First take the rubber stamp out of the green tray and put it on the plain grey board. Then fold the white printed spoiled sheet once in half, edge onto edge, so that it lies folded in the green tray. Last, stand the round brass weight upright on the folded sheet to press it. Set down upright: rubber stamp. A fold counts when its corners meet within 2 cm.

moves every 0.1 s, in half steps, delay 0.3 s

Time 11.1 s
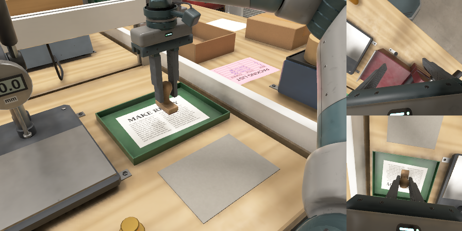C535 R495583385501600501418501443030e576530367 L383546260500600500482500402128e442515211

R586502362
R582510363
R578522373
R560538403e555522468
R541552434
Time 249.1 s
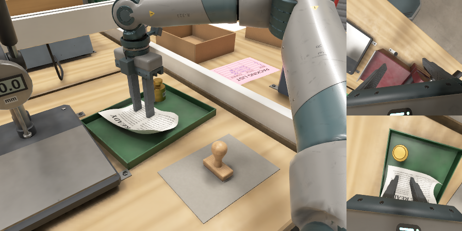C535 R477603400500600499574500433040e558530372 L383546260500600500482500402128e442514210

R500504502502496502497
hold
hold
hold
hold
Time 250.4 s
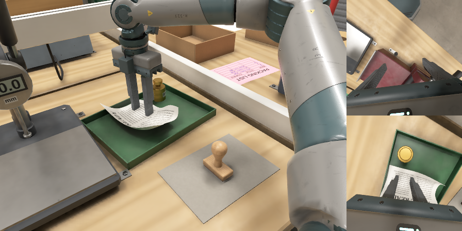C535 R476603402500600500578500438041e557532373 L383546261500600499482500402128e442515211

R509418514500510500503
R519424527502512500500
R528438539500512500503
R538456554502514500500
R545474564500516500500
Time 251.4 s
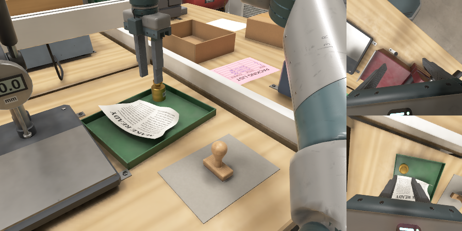C535 R484584414500600499569500428051e557524370 L383546261500600500482500402128e442514211

hold
R504508498
hold
hold
hold
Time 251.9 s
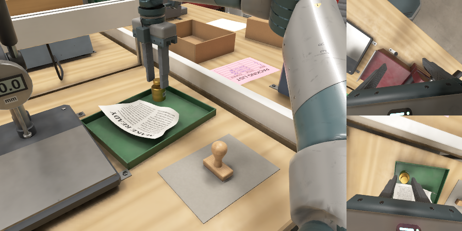C535 R487591419500600499567500426051e558529371 L383546261500600500482500402128e442514211

R502510498
R502522498
R502534498
R502538498
R502536496
R500530496
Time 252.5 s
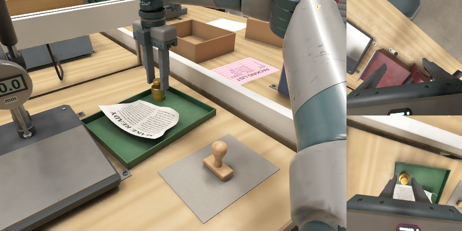C535 R487594419500600500567500426051e558530372 L383546261500600500482500402128e442515211

R502524496
R502522496
R502520498
R502520498
hold
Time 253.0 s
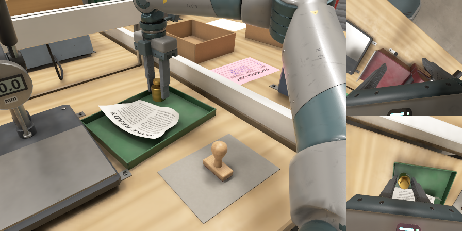C535 R487600419500600500567500426051e559533373 L383546261500600500482500402128e442514211

hold
hold
hold
R502498496502500500474
hold
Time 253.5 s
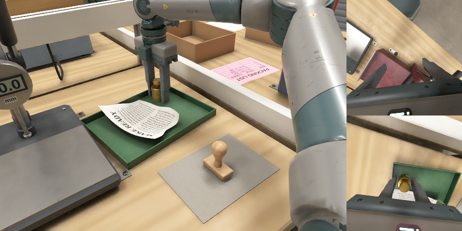C535 R487603419500600500567500426051e559534373 L383546261500600500482500402128e442514211

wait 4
R502486498
R502474496
R504454496
R508438490
R519422475e513474489
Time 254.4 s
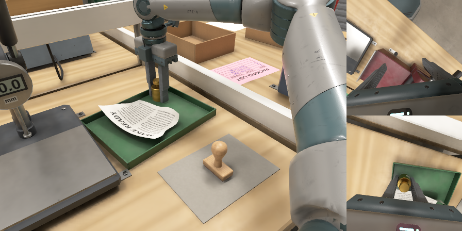C535 R487603419500600500567500426041e559533373 L383546261500600500482500402128e442514211

R532420457500498500500e531468481
R549430438500496500500e555466472
R563446425500494500500e572464465 Le498500498
R572460415498492500500e582464457
R574470407498492500500 Le498498496
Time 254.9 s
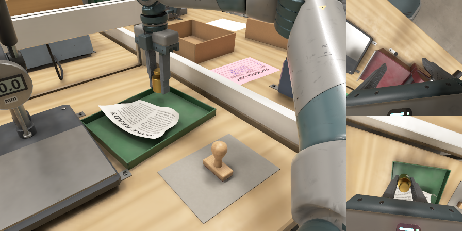C535 R489593417500600501567500426041e562529371 L383546261500600500482500402128e442515211

R568478403498492500500
R559484396496494498500
R543490388488492489500
R529498383481492479500
R511506380473490471500e461490512
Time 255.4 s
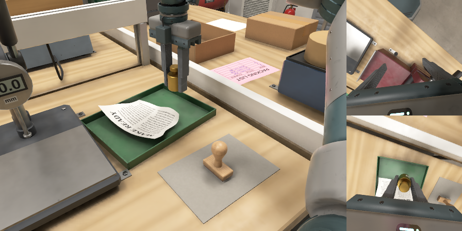C535 R501586402499600501570501429041e578521362 L383546261500600499482499402128e442514211

R499512384469490467500
R490512397471490471500
R492510418477492475500
R494504444485496483500
hold
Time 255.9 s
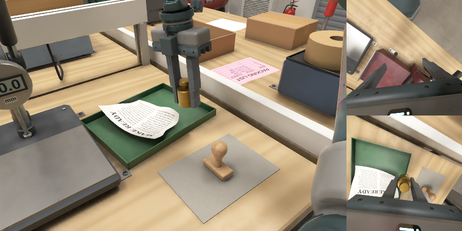C535 R507586380512599490573485434041e579517359 L383546260500600500482500402128e442515211

hold
R500496494498500500500
hold
hold
hold
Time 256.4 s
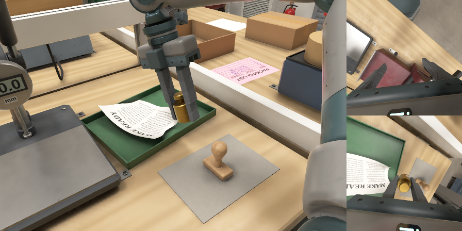C535 R505588370524595481573469438041e572517362 L383546261500600500482500402128e442515211

R488490507498502498500
R471484519496506496500e452492510
R453476532494508494500e421478511 Le500500498
R438472539492510492500e405478512
R432472545492512492500e391478511 Le496492490
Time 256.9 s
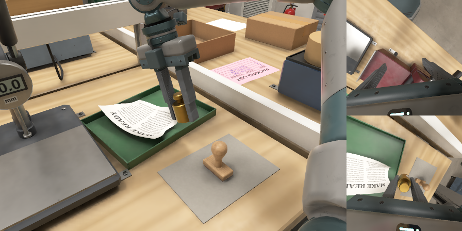C535 R504588370524595480572469438041e572517363 L383546260500600500482500402128e442515211

R428476547492514492500e380472505
R428488551492512492500e374480505 Le498494492
R428498551492510492500e372494506
R428510553492506492500
R430518551492504494500
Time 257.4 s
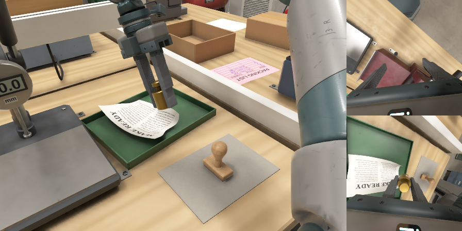C535 R492584379528592472565461435041e555513364 L383546261500600499482500402128e442515211

R432526551492504494500
R436532549492504494500
R450540540494504494500
R463546528
R479542515
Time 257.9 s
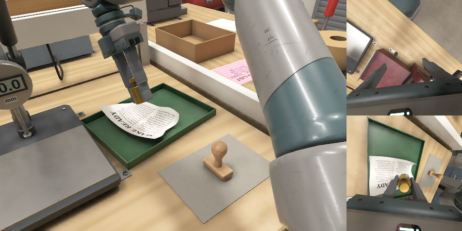C535 R478587389532588465560453435041e531514366 L383546261500600500482500402128e443514210

R492534508500500500500
R498526502
R500522500
R500522498
R500518498
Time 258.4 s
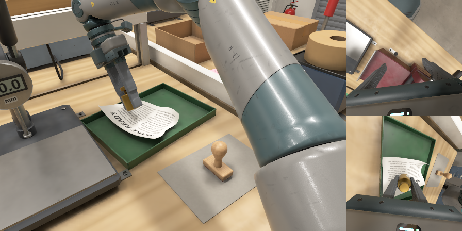C535 R472596394533587463558450436041e516521367 L383546261500600500482500402128e443514210

R502512498
hold
hold
hold
hold
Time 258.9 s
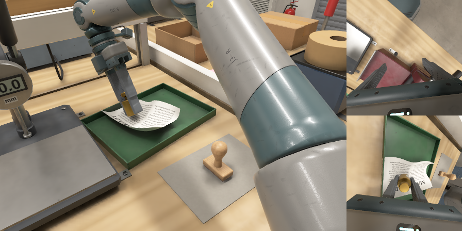C535 R472599394533587463558450436041e515522367 L383546260500600500482500402128e443514210

hold
hold
R506502492
R511502488
R515502483
R519502481
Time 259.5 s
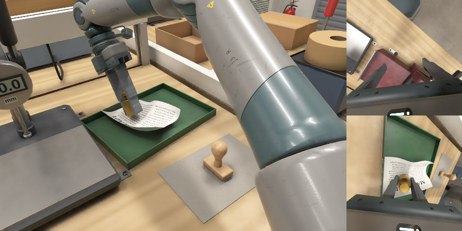C535 R472599394533587463558450435041e515522367 L383546260500600500482500402128e443514211

R521502479
R521502479
R519502479
R519502481
hold
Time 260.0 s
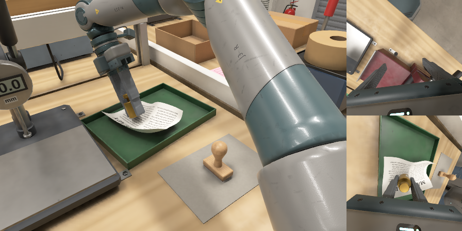C535 R474600392533587464558451435041e519521368 L383546260500600500482500402128e443514211

hold
hold
hold
R506496496500500500500
R506488496502498502500
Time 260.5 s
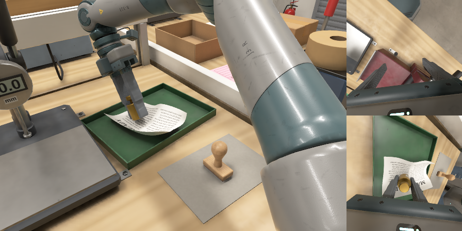C535 R476600390533587464558451435041e523520368 L383546260500600500482500402128e443514211

R506480496504496504500
R504470496506496506500
R500462500508492508500
R498460504510486510500e520490497
R494466508511476517500e526490497
R492474510511468520500
